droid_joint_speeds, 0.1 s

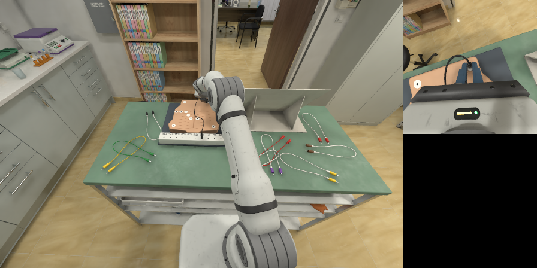R joints -13 57 65 -33 31 53, 857 114 73, 55 -16 -82, -28 -96 0, 11. Torso joints 540. Base. Head 0 48. Camera 3 150 690, 67 0 -74, 0 -100 0

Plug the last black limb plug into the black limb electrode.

[0.00, 0.01, -0.01, 0.00, 0.01, -0.01, 0.77, 0.000, 0.000, 0.000, 0.00, 0.00, 0.00]
